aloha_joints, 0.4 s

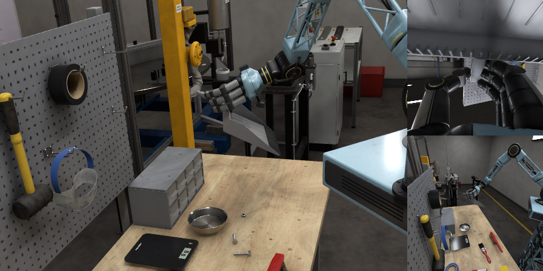R joints 9 46 5 103 93 60 122, 823 177 1389, 38 86 -35, -91 41 0, 15, tips 0 -19 175, 30 15 177, 0 19 178, -30 17 177. Torso joints 905. Camera -595 848 1883, 85 -37 -37, -43 -90 -8
[0.157, 0.804, 0.087, 1.805, 1.628, 1.050, 2.138, 0.10, 0.000, -0.019, 0.175, 0.030, 0.015, 0.177, 0.000, 0.019, 0.178, -0.030, 0.017, 0.177, 0.905]

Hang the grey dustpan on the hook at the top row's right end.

[0.061, 0.678, 0.163, 1.993, 2.062, 0.974, 1.941, 0.01, 0.000, 0.006, 0.162, 0.030, 0.005, 0.173, 0.000, 0.000, 0.170, -0.030, 0.004, 0.172, 0.905]
